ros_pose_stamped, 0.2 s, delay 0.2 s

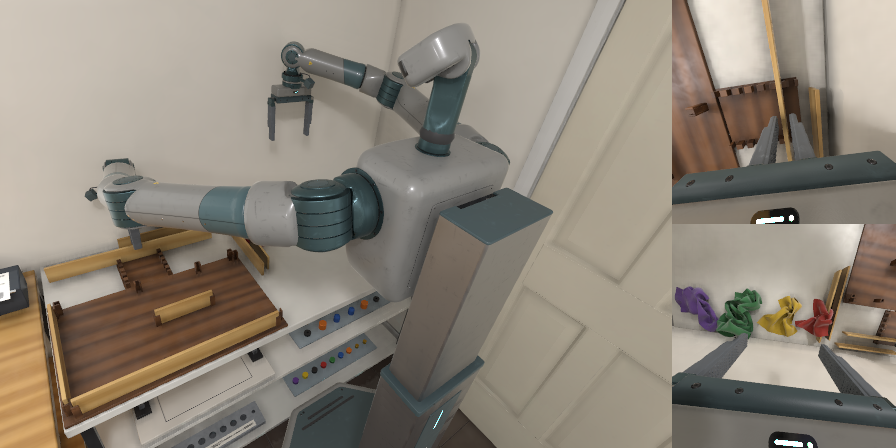R 718 -80 371, 0 0 -100, 0 100 0, 128. L 747 458 58, 0 0 -100, 100 0 0, 21. Base. Camera -352 576 855, 63 -55 -56, -59 -80 12
right_pose: {position: {x: 0.7180, y: -0.0802, z: 0.3715}, orientation: {x: 0.000, y: -1.000, z: 0.001, w: 0.001}}
right_gripper: {position: 0.1280}
left_pose: {position: {x: 0.7468, y: 0.4581, z: 0.0576}, orientation: {x: 0.706, y: 0.708, z: -0.001, w: 0.001}}
left_gripper: {position: 0.0207}
base: {forward: 0.0000, left: 0.0000, turn_left: 0.000}

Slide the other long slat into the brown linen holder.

right_pose: {position: {x: 0.7183, y: -0.0804, z: 0.3712}, orientation: {x: 0.000, y: -1.000, z: 0.001, w: 0.000}}
left_pose: {position: {x: 0.7476, y: 0.4581, z: 0.0349}, orientation: {x: 0.707, y: 0.708, z: 0.001, w: -0.002}}
base: {forward: 0.0001, left: 0.0001, turn_left: 0.000}
